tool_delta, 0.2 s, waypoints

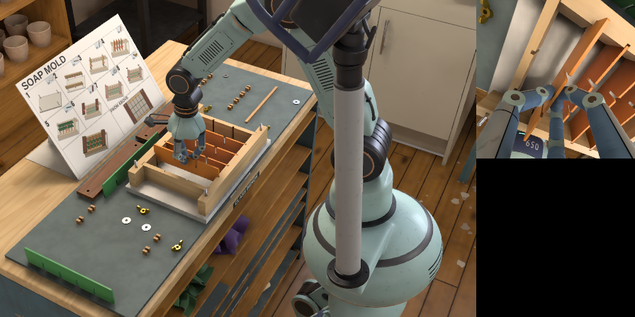R -120 1070 1214, -3 100 -1, 48 2 88, 0, tips 0 -9 146, 5 4 145, -5 4 146. Base. Camera 1168, 1 66 75, 100 -1 0

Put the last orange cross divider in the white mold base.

R500500517500500500529t500524484i472482476m527483475
